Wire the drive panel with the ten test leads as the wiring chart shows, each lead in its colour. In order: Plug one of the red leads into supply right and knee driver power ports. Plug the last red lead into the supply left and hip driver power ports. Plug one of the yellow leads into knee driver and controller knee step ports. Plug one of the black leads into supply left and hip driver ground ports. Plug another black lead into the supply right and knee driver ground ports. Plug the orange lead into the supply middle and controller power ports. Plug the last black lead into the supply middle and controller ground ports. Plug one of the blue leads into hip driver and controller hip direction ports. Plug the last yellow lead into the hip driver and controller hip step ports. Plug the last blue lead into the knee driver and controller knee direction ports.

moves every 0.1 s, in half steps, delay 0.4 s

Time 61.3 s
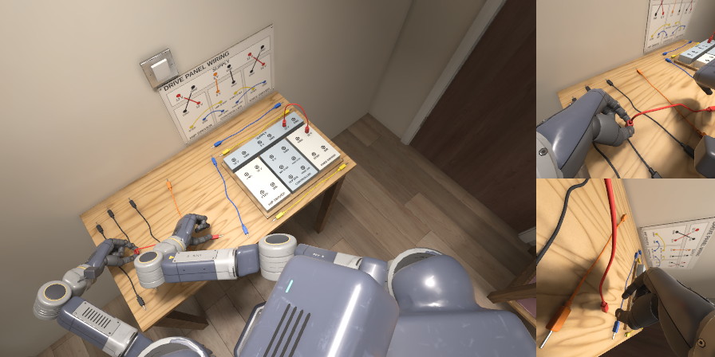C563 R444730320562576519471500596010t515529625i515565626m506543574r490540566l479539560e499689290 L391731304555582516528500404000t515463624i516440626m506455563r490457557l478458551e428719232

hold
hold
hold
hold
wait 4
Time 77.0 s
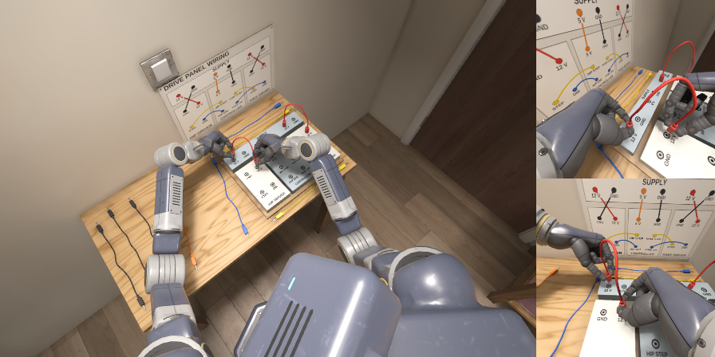C563 R482720376446582480461497592001t515535624i516557625m507545564r490542556l479541552e553716301 L460721384557582499498500400000t514463625i516441626m507455563r490457557l478458551e428697282

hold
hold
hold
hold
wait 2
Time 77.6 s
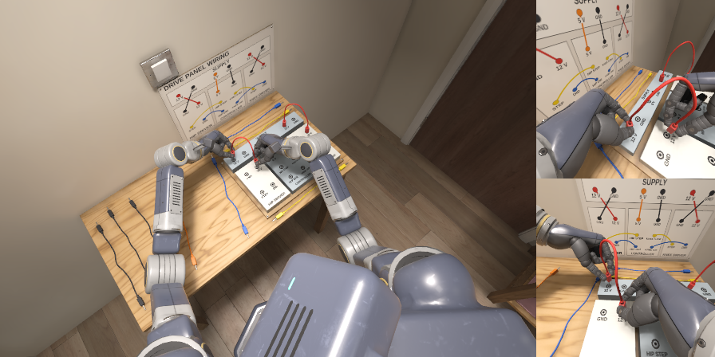C563 R482720376446582480461497592001t515535624i516557625m507545564r490542556l479541552e553716301 L460721384557582499498500400000t514463625i516441626m507455563r490457557l478458551e428697282

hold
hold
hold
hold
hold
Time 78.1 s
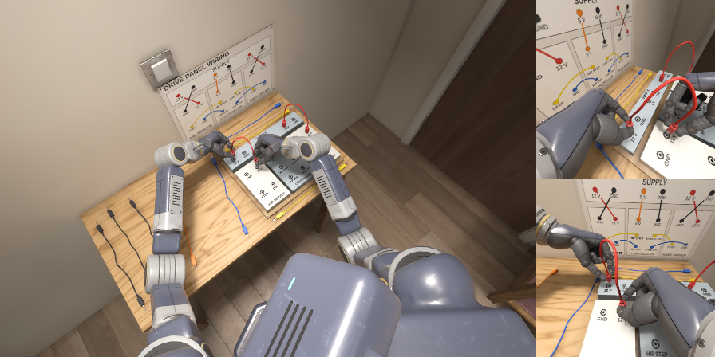C563 R482720376446582480461497592001t515535624i516557625m507545564r490542556l479541552e553716301 L460721384557582499498500400000t514463625i516441626m507455563r490457557l478458551e428697282

Rt502508498i501493498 Lt502492497
hold
hold
hold
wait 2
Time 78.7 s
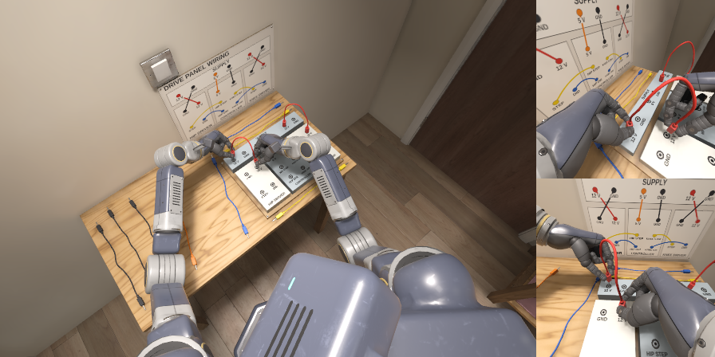C563 R482720376446582480461497592001t515535624i516558625m507545564r490542556l479541552e553716301 L460721384557582499498500400000t515463625i516441626m507455563r490457557l478458551e428697282

hold
hold
hold
hold
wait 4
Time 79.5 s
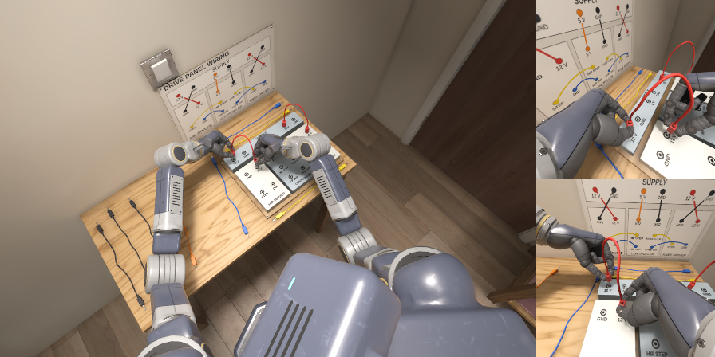C563 R482720376446582480461497592001t516535624i516558625m507545564r490542556l479541552e553716301 L460721384557582499498500400000t515463624i516441626m507455563r490457557l478458551e428697282

hold
hold
hold
hold
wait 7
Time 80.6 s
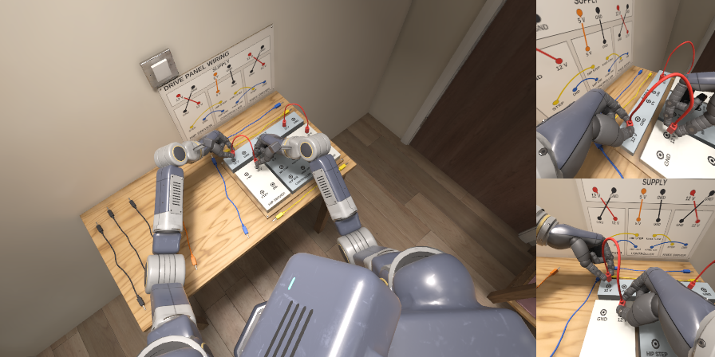C563 R482720376446582480461497592001t516535624i516558625m507545564r490542556l479541552e553716301 L460721384557582499498500400000t516463624i516441626m507455563r490457557l478458551e428697282

hold
hold
hold
hold
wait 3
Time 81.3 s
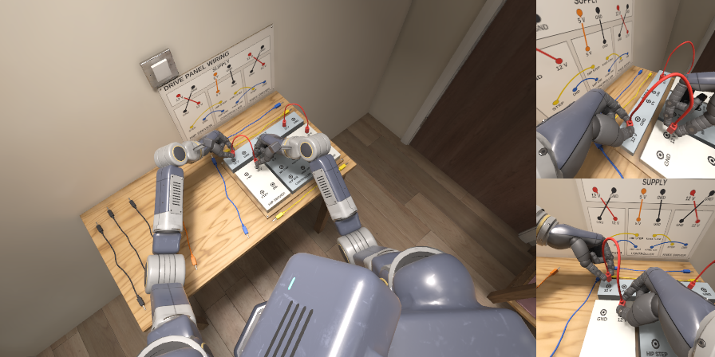C563 R482720376446582480461497592001t516535624i516558625m507545564r490542556l479541552e553716301 L460721384557582499498500400000t516463624i516441626m507455563r490457557l478458551e428697282

hold
Rt500508498
hold
hold
hold
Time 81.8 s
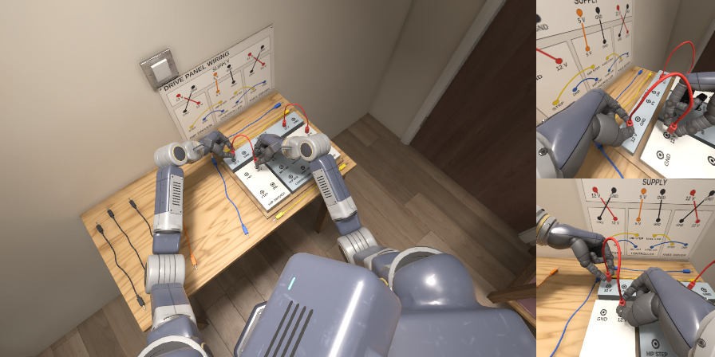C563 R482720376446582480461497592001t516535624i516558625m507545564r490542556l479541552e553716301 L460721384557582499498500400000t516463624i516441626m507455563r490457557l478458551e428697282

Lt500493498
hold
hold
R502500498499498504500 L501500496496500497500
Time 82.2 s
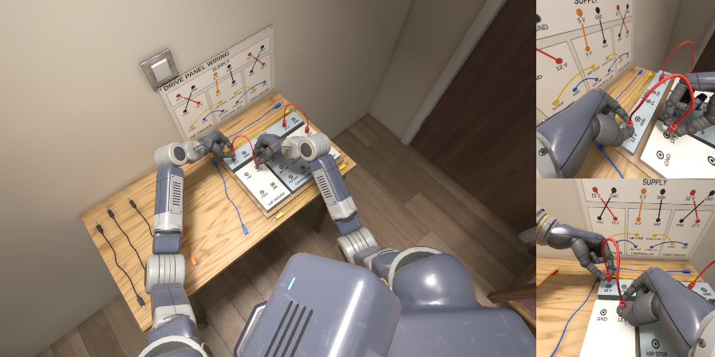C563 R482720376446582480461497592001t515535624i516558625m507545564r490542556l479541552e553716301 L460721384557582499498500400000t516463624i516441626m507455563r490457557l478458551e428697282

R502502498497498508500 L499502496495502495500
R504504501494500509500 L496504497495502493500
R504506501494500511500 L496506497493500493500
R502510498 L498508498
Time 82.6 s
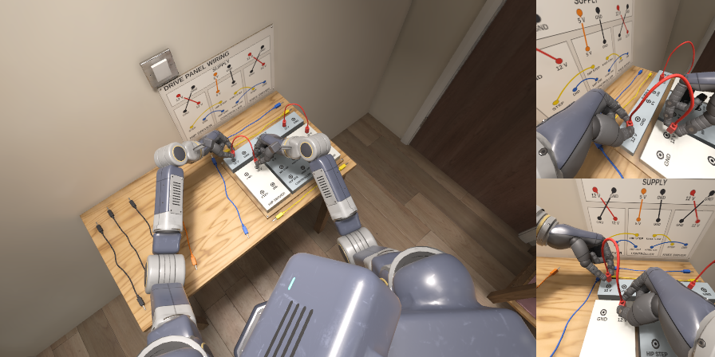C563 R482720376446582480461497592001t515535624i516558626m507545564r490542556l479541552e553716301 L460721384557582499498500400000t515463624i516441626m507455563r490457557l478458551e428697282

R501512496 L500510498
R500508498500500502500 L501508496
R500506498 L501506496
hold
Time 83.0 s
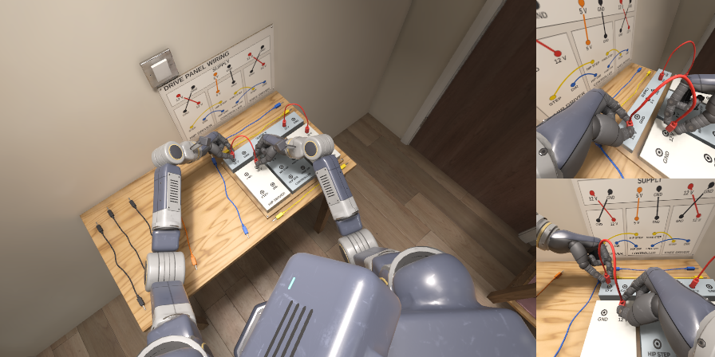C563 R482722376441577476460497592001t515535624i516558626m507545564r490542556l479541552e553716300 L460722383561579494497495400000t515463624i516441626m507455563r490457557l478458551e428696283

Rt500508497i501491497 L500502498
Rt501510497i502490497
Rt501512496i502488496m500500499 Lt500491497i501510496
Rt501513495i503486495l500501499 Lt500489497i501511496r500500499
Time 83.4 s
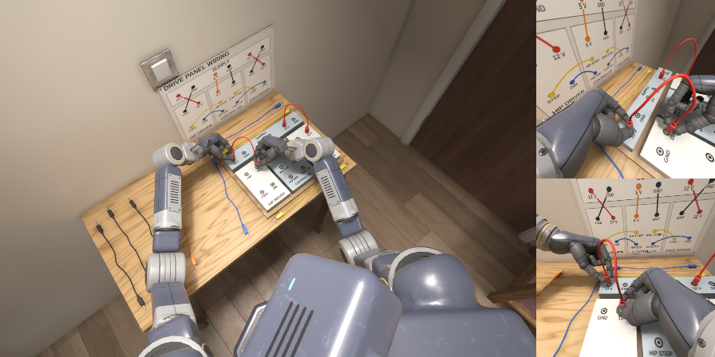C563 R482723376440576476460497592001t515535624i516558625m507545564r490542556l479541552e553717299 L460724383561579495497495400000t515463624i516441626m507455563r490457557l478458551e429697283

Rt501515495i502485494r500501499 Lt501487496i502513495
Rt501519493i503481492r500501500 Lt502484495i503516494
Rt503528488i505472486m500500501l500500501 Lt503473488i505526487m500500501r500500501l500501501
Rt504533484i507468483 Lt505464481i507535479
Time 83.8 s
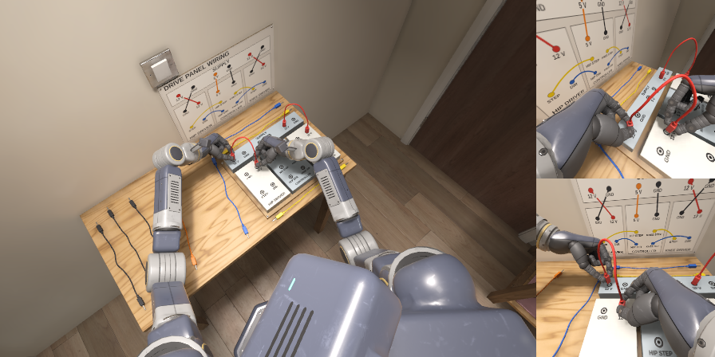C563 R482723376440576476460497592001t516536624i516558625m507545563r490542556l478541552e553717299 L460724383561579495497495400000t515464624i516441626m507455563r490457557l478458551e429697283

R500502498t505537480i508464478 L500502498t503469485i505530484m500500499r499500500l501500500
R500506498t506540477i509461475m500500499l500500499 L500506498t503477491i504523490r499499498l500499499
R500514498r500500499 L503514496t503476490i504524489
R501522496t505539477 L503522496t503472487i505528486
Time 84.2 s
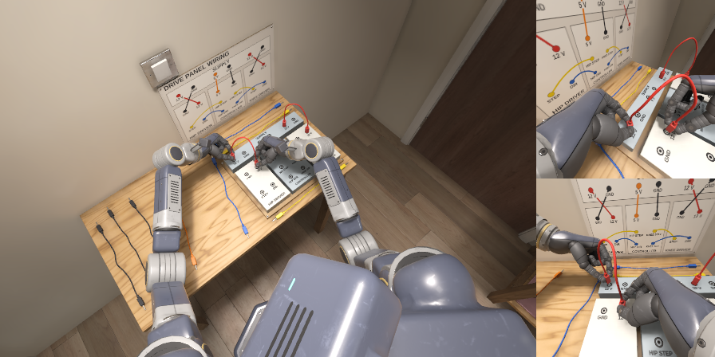C563 R482723376440576476460497592000t515536624i516557625m507545563r490543556l478542551e553717299 L460724383561579494497495400000t515463624i517442625m507455564r490457557l478459551e429697283

R501528496i509460474 L501530494t504467484i507532483
R503528494 L501532492t504464481i506535479
R503532494 L503534492t505461478i508538476
R501534496t504537479 L503538492t505459475i508539475
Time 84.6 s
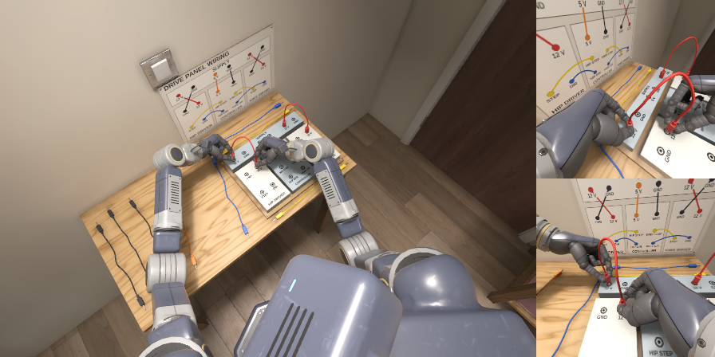C563 R482724376439576477460497592000t516538624i516557625m507545563r490543556l478542551e553717299 L460724383561579495497496400000t515463624i516442625m507455563r490457556l478458551e429697283

R501526496
Rt504537478 L503530492
hold
L503528494
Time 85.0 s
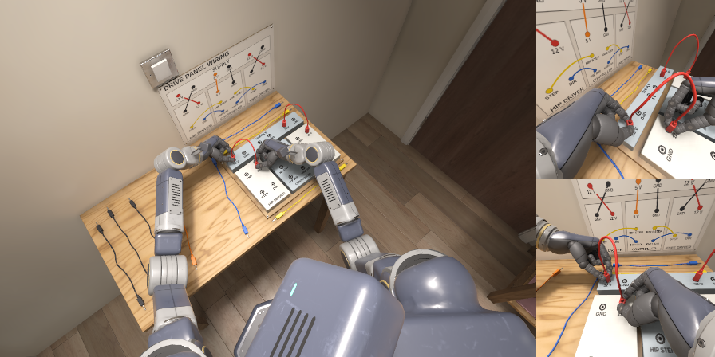C563 R482727376439576477461496592000t517539623i516559625m507545563r490543556l478542550e554717297 L460727383562579496497497400000t516462624i517442625m507455563r489457555l478458551e430698282

hold
R500512498 L503514496
R500498498 L500500498
R500494498 L500496498
R500494498t503532482i507463479 L501496496t504466481i507537480
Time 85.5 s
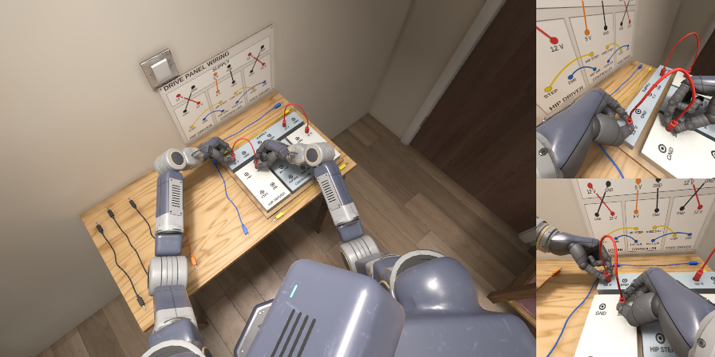C563 R483727376439576477461495592000t518539623i516559626m507545562r490543556l478542550e554718297 L460728383562578496497498400000t517459623i516440625m507455563r489457555l478458551e430698282

Rt501514495i503483494 L501496496t501485494i502517494
Rt501500500i500501500 Lt501500500i500499500
Rt501498500i500502500 Lt501502500i501498500
Rt501498500i499503500 Lt501503500i501497500
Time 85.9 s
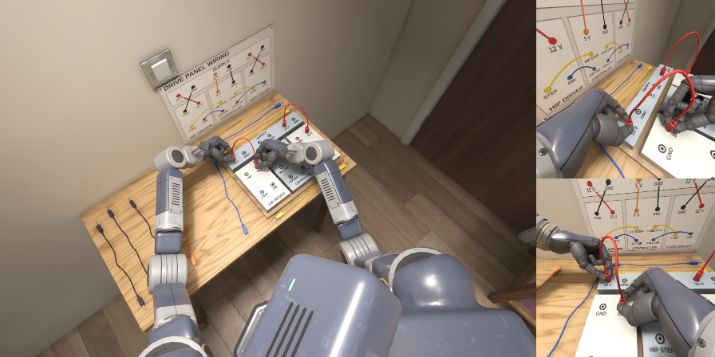C563 R482727376440576476460497592000t517539623i516559626m507545562r490543556l478542550e553718298 L460727383561579495497496400000t517460623i516440625m507455562r489457555l478458551e430698282

Rt501497499i500503499 Li500498500
hold
Rt500497500i500501500m500500501r500499501l500500501
Rt498497501i499499500m500499505r500498504l501498504 Lt500503500m500500501r500501501l500500501
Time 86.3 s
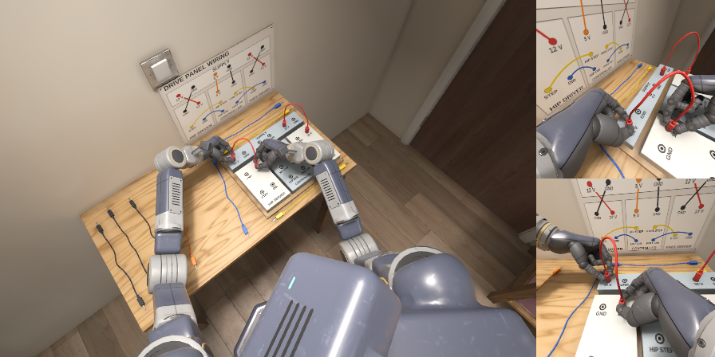C563 R483727376440576476460497592001t517537623i516562626m507545562r490543556l478542550e554718298 L460727382561579494497495400001t516462624i516437626m507455562r489457555l478458551e429698282

Rm500499506l501497504 Lt499505501i500502500m500501506r500502504l501502503
R502498498t497496501i499501500r500498506l501499503 L498496498t499507501i499500500m500500507l501502505
R508488501m500498505r500500504l501498503 L490486498r500502506l501502506
R517476505m500498504r500500503l501498503 L480472498t499503500m500500502r500500504
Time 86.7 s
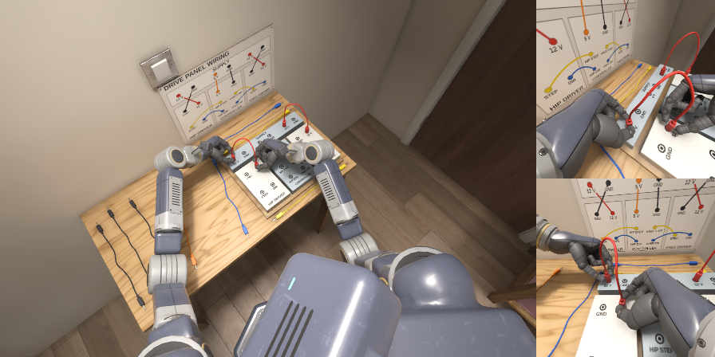C563 R483726376440576476460497592006t518534623i516564625m507545563r490543556l477542551e553717298 L460727382561579494497495400003t517463624i516435626m507455562r489457556l478458551e429698282

R525462507m500499504r500500502l501499503 L476456500m500500502r500500502l500500503
R529448507r500499503 L474440499t499501500r500500502e477470512
R523428506r500500502 L482424499m500500502r500500502l500500502
R512414502m499501501r500500502l500500501 L492410499m499500502
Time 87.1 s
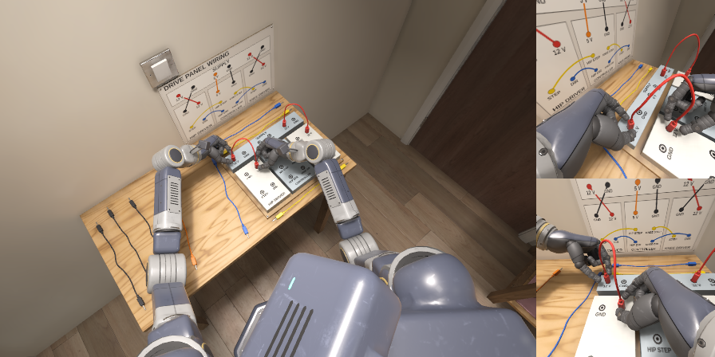C563 R484725376440576476460497592009t515530624i515565626m507543570r490541562l479539556e554717298 L458725383561579495497495400010t516470624i515435626m507456569r490459561l478460556e429697282

R504404501l500500501e503468549 L501404494m499500502r500500502
R502404498m500501501 L506408487m500500502l501501501
R500422498m500501501l500501501 L522430469m500500502
R498444498m500501501 L540454448
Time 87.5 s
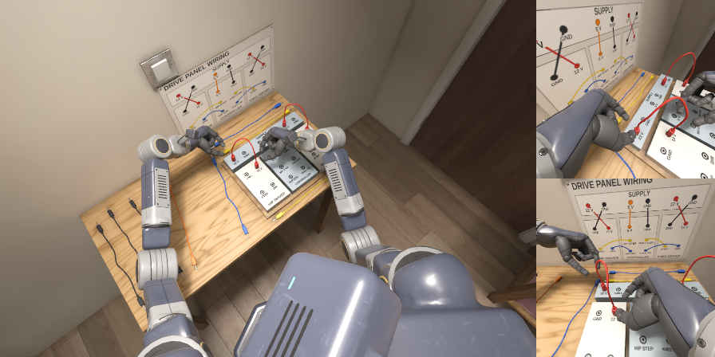C563 R488714378440576476460497592009t515529624i515565626m507542572r490540565l479538558e554715303 L454713383561579495497495400010t515471624i515435626m507456571r490459564l478460558e425692284

R501468496 L542476447
L532488457m500500501
L519494475
hold
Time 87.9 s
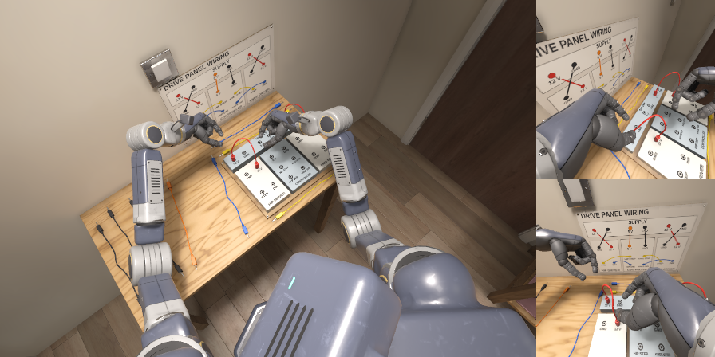C563 R489694378440576476460497592010t515529624i515565626m506543573r490540566l479539559e554708312 L457694378561579495497496400011t515471624i515435626m506456573r490459565l479461560e422688286

hold
hold
hold
B502495503
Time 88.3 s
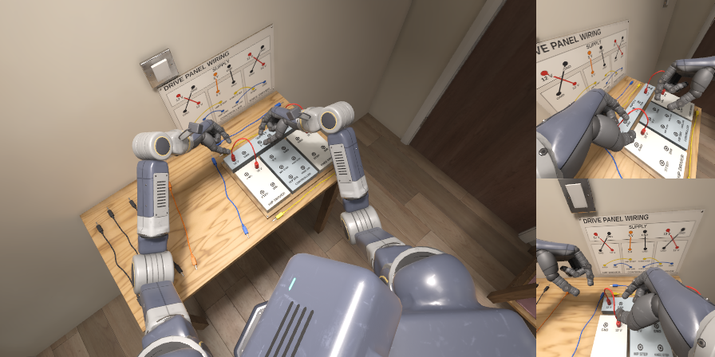C563 R489691378440576476460497592010t515529624i515565626m506544574r490540566l479539559e554706314 L462691371561579495497496400010t515471624i515435626m506456574r490459565l479461560e422693282

B507485508
L504500501 B513472514
B519461519
B523453523
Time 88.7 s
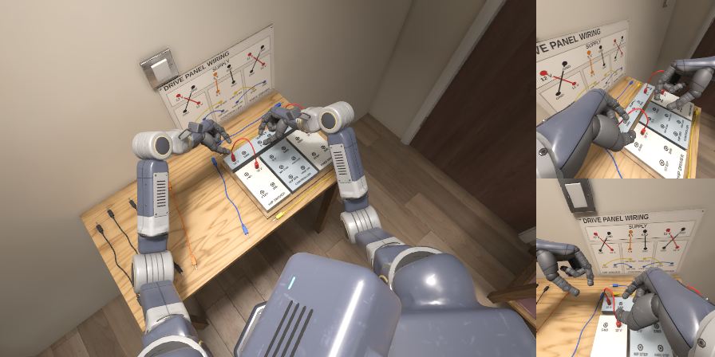C563 R489691378440576476460497592010t515529624i515565626m506544574r490540566l479539559e554706314 L462691371561579495497495400010t515471624i515435626m506456574r490459565l479461560e422692282

B525447526
B526445527
B525447527
R499498496 B523452525
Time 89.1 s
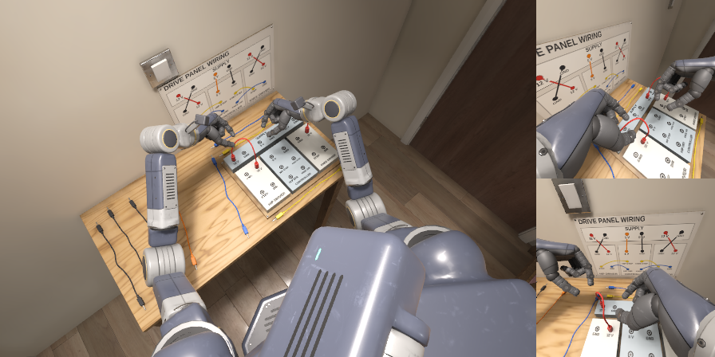C563 R492691387441576473456497590010t515529624i515565626m506544574r490540566l479539559e559706324 L466691379562579498502495400010t515471624i515435626m506456574r490459565l479461560e429692287

B520459521
B516468516
B510479510
hold
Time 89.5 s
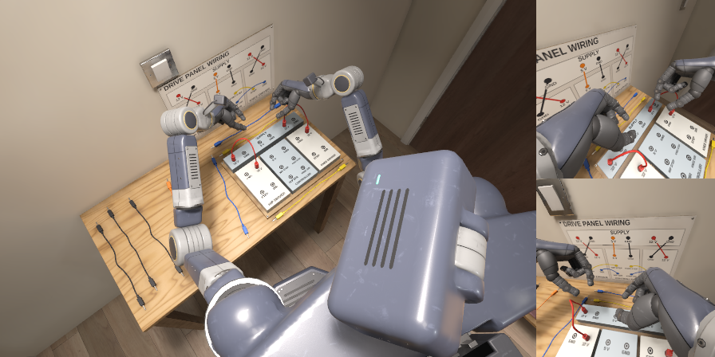C563 R498691402443576469450497586010t515529624i515565626m506544574r490540566l479539559e570706346 L473691392561579502509495401010t515471624i515435626m506456574r490459565l479461560e443692298

hold
hold
hold
hold
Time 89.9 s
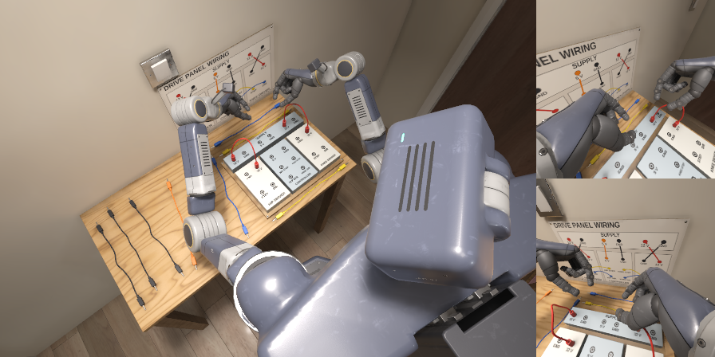C563 R501691413445576466445498584010t515529624i515565626m506544574r490540566l479539559e575706360 L476691401561579505514495401010t515471624i515435626m506456574r490459565l479461560e451693306

hold
hold
hold
hold
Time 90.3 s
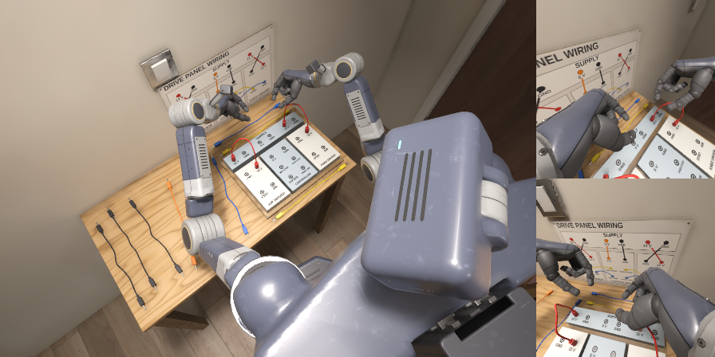C563 R500691411445576466445497584010t515529624i515565626m506544574r490540566l479539559e575706360 L475691400561579505514495401010t515471624i515435626m506456574r490459565l479461560e451693306

hold
R502490502503500496500
R503476509506502491500
R503458517509502481500
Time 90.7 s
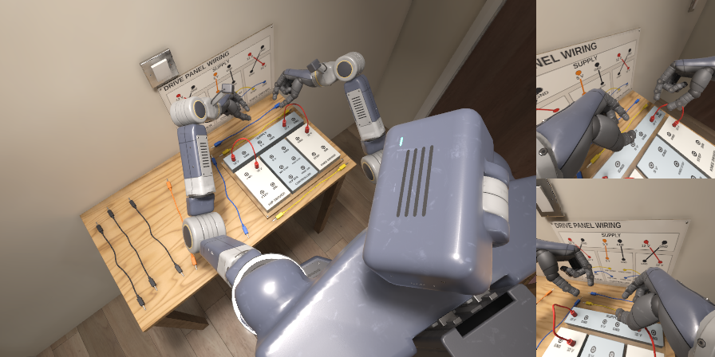C563 R501691412445576466445497584010t515529624i515565626m506544574r490540566l479539559e576706360 L476691400561579505514495401010t515471624i515435626m506456574r490459565l479461560e451692306

R504444523513502474500
R505438531517502471500 L496500497499498504500
R505444540518504469500 L492504497497498508500
R508464546518504469500 L485508495494496513500
